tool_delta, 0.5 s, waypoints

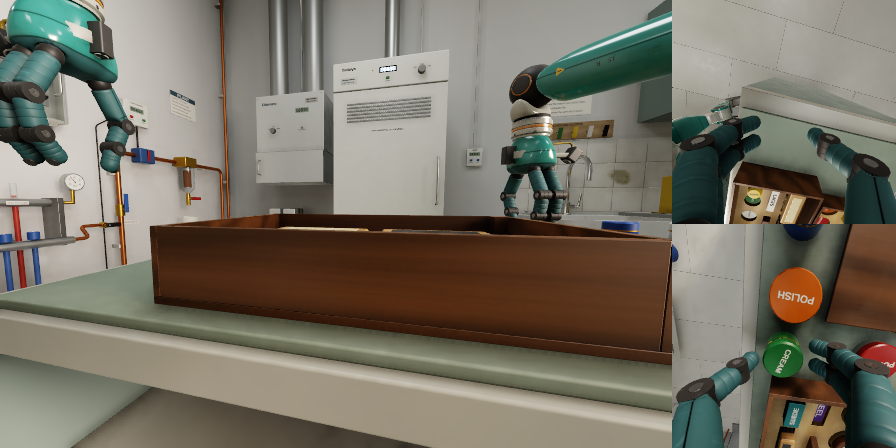R 350 34 474, 0 100 0, -5 0 -100, 54, tips 0 -36 146, 12 35 147, -12 35 147. L -282 -52 289, 0 100 0, 5 0 100, 51, tips 0 35 146, 12 -33 147, -12 -33 147. Base. Camera 944, 0 9 100, 100 0 0

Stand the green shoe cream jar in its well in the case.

R500500502500500500486t500508500i500492500m500492500 L500500500500500500501t500500500i500500500m500500500 B500500500
